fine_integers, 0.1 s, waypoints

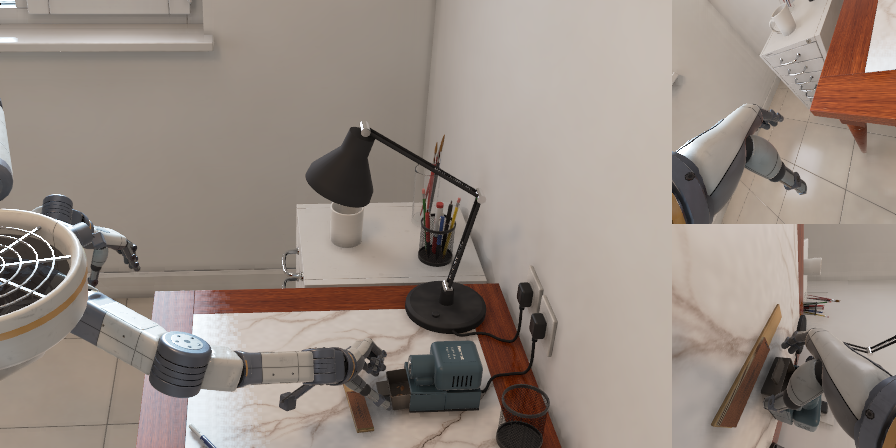R 489 -545 30, 54 -49 -69, 68 74 1, 83, tips 15 -2 124, 24 96 125, 6 96 125, -10 41 64, -22 39 57. L 371 80 40, 0 0 -100, -100 0 0, 96, tips 15 12 123, 21 -106 124, 4 -106 125, -13 -107 122, -28 -104 102. Camera -665 -1366 1252, 66 54 -53, 65 -76 3
48918,-54520,2951,8556,21936,-3620,8337,1520,-228,12425,2407,9622,12519,641,9596,12536,-958,4070,6434,-2161,3945,5745,37139,8002,4034,-22219,22209,1,9600,1508,1198,12309,2110,-10565,12424,399,-10618,12530,-1255,-10691,12154,-2814,-10436,10223

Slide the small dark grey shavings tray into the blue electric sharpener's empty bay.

48204,-53935,2819,8358,23286,-2973,8424,1528,-273,12426,2404,9697,12512,637,9616,12536,-959,4071,6497,-2161,3945,5945,37148,7994,4036,-22219,22208,7,9600,1506,1198,12309,2111,-10565,12424,398,-10618,12530,-1255,-10691,12154,-2815,-10436,10223
